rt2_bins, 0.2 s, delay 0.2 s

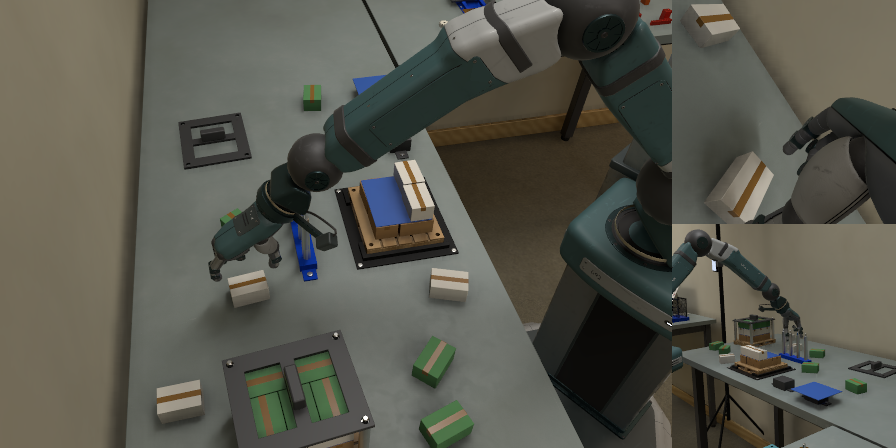R 548 -398 67, -9 -18 -98, 91 -42 0, 49, tips 15 3 125, 15 91 126, 7 44 74. Base. Camera 827 124 769, -46 -51 -72, -74 67 -1

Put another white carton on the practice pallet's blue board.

0 128 128 116 128 128 128 124 128 128 128 128 128 128 128 128 128 128 128 128
